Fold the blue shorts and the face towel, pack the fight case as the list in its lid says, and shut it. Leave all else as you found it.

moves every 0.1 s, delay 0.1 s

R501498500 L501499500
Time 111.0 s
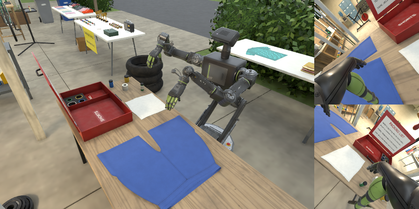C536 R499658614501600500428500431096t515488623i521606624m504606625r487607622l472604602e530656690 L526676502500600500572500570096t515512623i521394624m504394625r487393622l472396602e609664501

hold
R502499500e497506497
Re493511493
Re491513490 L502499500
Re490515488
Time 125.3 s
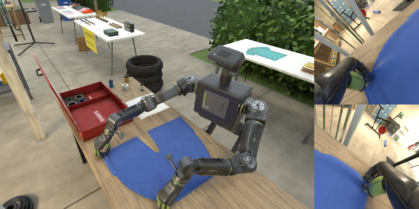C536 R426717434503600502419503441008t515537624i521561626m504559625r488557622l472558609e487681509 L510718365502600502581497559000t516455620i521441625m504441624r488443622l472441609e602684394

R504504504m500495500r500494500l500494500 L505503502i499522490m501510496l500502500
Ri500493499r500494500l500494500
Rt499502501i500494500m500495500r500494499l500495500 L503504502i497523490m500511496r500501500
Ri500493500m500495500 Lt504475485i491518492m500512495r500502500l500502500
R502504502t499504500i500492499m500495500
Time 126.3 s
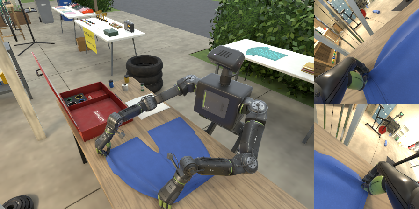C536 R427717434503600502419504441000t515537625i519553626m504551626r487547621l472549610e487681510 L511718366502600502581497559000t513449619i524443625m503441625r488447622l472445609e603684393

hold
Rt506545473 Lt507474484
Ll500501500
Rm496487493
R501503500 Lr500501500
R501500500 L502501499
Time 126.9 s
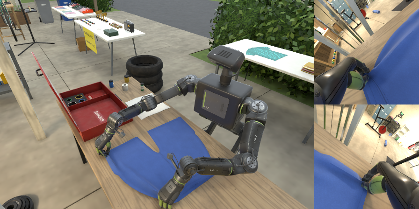C536 R427717435503600502419504441000t517539625i522554627m509552626r487547621l472549610e487681510 L511718366503600502581497559000t513449619i524443625m503441625r488448622l472447609e602684393

R502494500500500501500 L502498499500500500500
R503487501499500502500 L503493500499500501500
R503479502499500502500 L504488501m502515493
R504473503499501503500 L504483502498500502500t507474483i495524489
R505471504498501503500 L504482502498500503500
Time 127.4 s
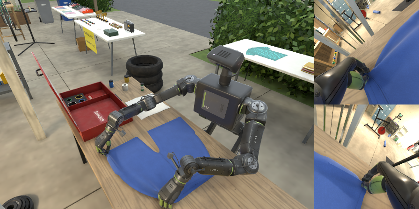C536 R427711435501600501419501441000t517540625i522554627m509552626r487547621l472549610e485680512 L512715366502600501581498559000t513449619i524443625m503441626r488449622l472447609e604684392

R506472504498500502500 L504483502498500503500
R506473504499500502500 L504484502499500502500
R508473505499500502500 L505484503499500502500m502515493r500501500l500501500
R509472506498500502500 L506484504498500502500t507473483
R509473506498500503500 L506485504498500503500
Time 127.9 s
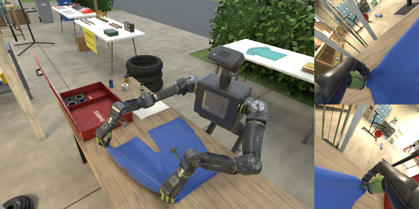C536 R430696437496600498419496442000t517540625i522554627m509552626r487547621l472549610e484677516 L513706367497600497581504559000t513449619i524443626m504441626r488449622l472447609e607682391

R510474507498500503500 L506485504499500503500
R511475508 L507485504499500502500
R512475508499500502500 L507485505498500502500
R514476508498500502500 L508486505498500502500i496525488
R514476509498500502500 L509487505499500502500
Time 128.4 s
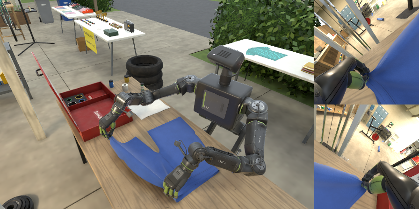C536 R435683441491599495419490442000t517540625i522554627m509552626r487547621l472549610e482675520 L516699369493600494580510559000t513449619i524443626m504441626r488450622l472448609e610682389

R514477510499500502500e497493509 L509487506499500503500
R515478511499500502500 L509488506498500503500
R516479512498500502500 L510488506498500502500
R517480511498500502500 L510488507499500502500
R518481512499500502500 L511489507499500502500
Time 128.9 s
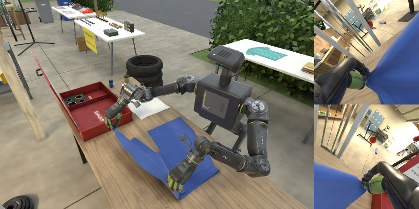C536 R443672446487599491420485442000t517540625i522554627m509552626r487547621l472549610e481673525 L520692373488599491580515558000t512449619i522443626m504441626r488450622l472448609e614681388

R519481512499500502500 L511490507498500502500
R519482513498500502500 L511490508498500502500
R519483514498500502500 L512490508499500502500
R520485514499499502500 L512491508499500502500
R521486514499500502500 L512492508498500502500
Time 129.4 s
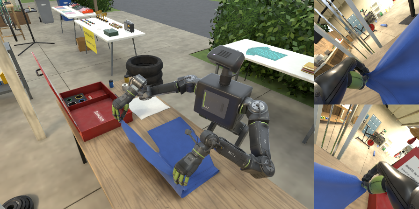C536 R452663453483598488421479443000t517540625i522554627m509552626r487547621l472549610e480671530 L526687376484598488579520558000t512449619i522443626m504441626r488450622l472448609e619682386

R521487515499500502500 L513493508498500503500e512499497
R521488515498500502500e499496510 L513493508499500503500
R521488515498500503500e498490516 L513494509499500502500
R522490515499500503500e498486518 L513494510498500502500
R522491516499500502500e498488520 L513495509498500502500
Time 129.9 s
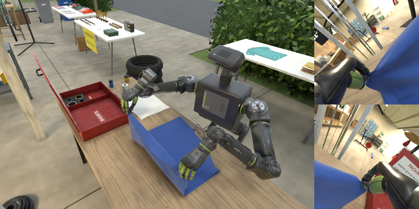C536 R463657461478596485422473444000t517540625i522554627m509552626r487547621l472549610e479667537 L532684381480597485578525557000t512449619i521443626m504441626r488450622l472448609e625682385

R521492515498500501500e499488519 L512496508499500502500
R519494513499500501500e500486516 L511497507499500502500
R515495511499500501500e501487514 L509497506
R511497508499500501500e501491511 L507498504499500501500
R507499505e501494507 L505499503t508473482
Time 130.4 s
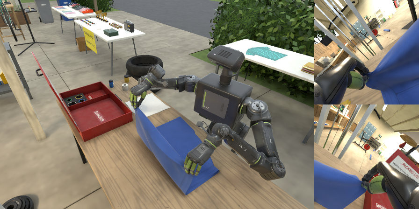C536 R473654468475595483423470444000t517540625i522555627m509552626r487547621l472549610e479661546 L537682385476596482577530556000t512449619i521443626m504441626r488450622l472448609e629682385

R504499502e500498502
hold
hold
hold
hold
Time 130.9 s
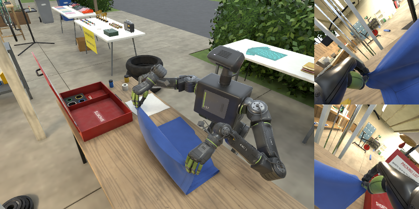C536 R474654468475595482423470444000t517540625i522555627m509552626r487547621l472549610e479661546 L538682385476595482577530556000t512449619i521443626m504441626r488450622l472448609e630683385

hold
hold
hold
hold
hold
hold
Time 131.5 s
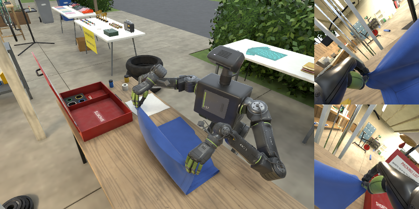C536 R474654468475595482423470444000t517540625i522555627m509552626r487547621l472549610e479661546 L538682385476595482577530556000t512449619i521443626m504441626r488450622l472448609e630683385

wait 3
R500498500 L500499500
R499498499 L500499499 B498500500
R499498498 L500498498 B497500499
R500498498 L500498498 B497501499
R498498497 L499498497 B496501499
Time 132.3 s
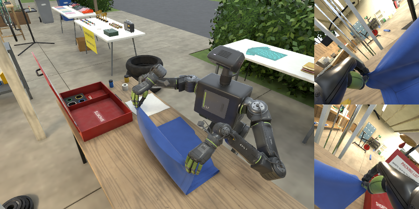C536 R474654468475595482423470444000t517540625i522554627m509552626r487547621l472549610e480661546 L538682385476595482577530556000t512449619i521443626m504441626r488450622l472448609e630683385

R497499495500499500500 L497499496 B494501499
R497499495 L497499496 B494501498
R496499496 L497499496 B493501498
R495499494 L496499494500499501500 B492501498
R494498493 L496499493 B491501498
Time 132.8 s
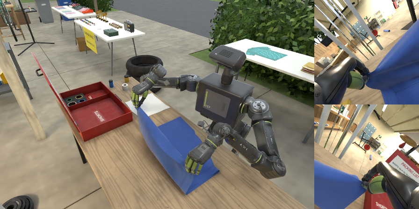C536 R473654468476595483423470444000t517540625i522555627m509552626r487547621l472549610e483661547 L538682385476595482577530556000t512449619i521443626m504441626r488450622l472448609e631683388

R495498492500499501500 L496498493 B491501498
R494499491 L495498493 B490501498
R493499491 L494499493 B489502497
R492498491 L494499492500499500500 B488502497
R492498490500499500500 L495498491 B487502497
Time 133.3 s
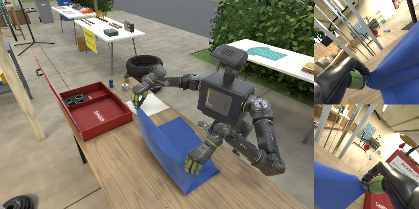C536 R473654468475595483423470444000t517540625i522555627m509552626r487547621l472549610e487661548 L537682385476595482577530556000t512449619i521443626m504441626r488450622l472448609e632682391

R492498489 L494498490 B487501497
R491498489 L493499490499499500500 B486502496
R490499488499499501500 L492499490 B486502496
R490499488 L493499489500499501500 B485502496
R491498487 L493498488500499501500 B485502496
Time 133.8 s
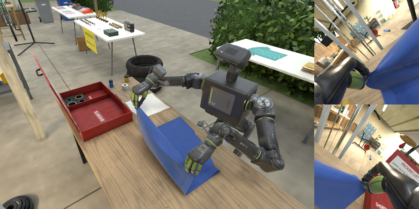C536 R473654468475595482423469444000t517540625i522555627m509552626r487547621l472549610e492661550 L537682385476595482577530556000t512449619i521443626m504441626r488450622l472448609e633681395

R490498487500499500500 L492498489 B484502496
R490498487 L492498489500499500500 B484502496
R489498487 L491499488 B484502496
R489498487 L491498488499499501500 B484502496
R489499486500499500500 L491499487 B483502496
